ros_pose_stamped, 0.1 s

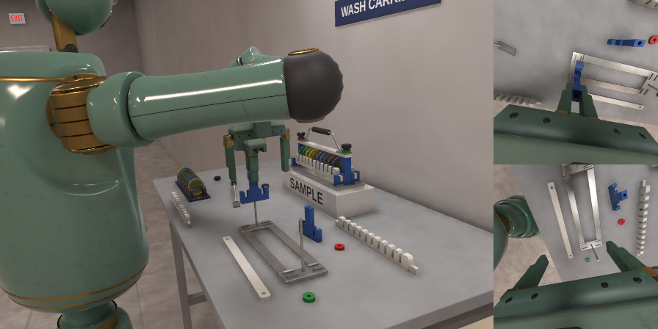R 378 -164 222, 0 0 -100, 99 -17 0, 110. L 459 14 154, -1 -1 -100, -16 -99 1, 14. Base. Camera -13 -845 434, 46 86 -24, 87 -48 -8
right_pose: {position: {x: 0.3782, y: -0.1638, z: 0.2221}, orientation: {x: -0.765, y: -0.644, z: -0.003, w: 0.000}}
right_gripper: {position: 0.1100}
left_pose: {position: {x: 0.4590, y: 0.0145, z: 0.1540}, orientation: {x: 0.997, y: -0.082, z: -0.005, w: 0.005}}
left_gripper: {position: 0.0137}
base: {forward: 0.0000, left: 0.0000, turn_left: 0.000}

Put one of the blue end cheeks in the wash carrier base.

right_pose: {position: {x: 0.3780, y: -0.1637, z: 0.2222}, orientation: {x: -0.765, y: -0.644, z: -0.003, w: 0.000}}
left_pose: {position: {x: 0.4582, y: 0.0141, z: 0.1184}, orientation: {x: 0.997, y: -0.082, z: -0.003, w: 0.005}}
left_gripper: {position: 0.0090}
base: {forward: 0.0003, left: 0.0001, turn_left: 0.000}
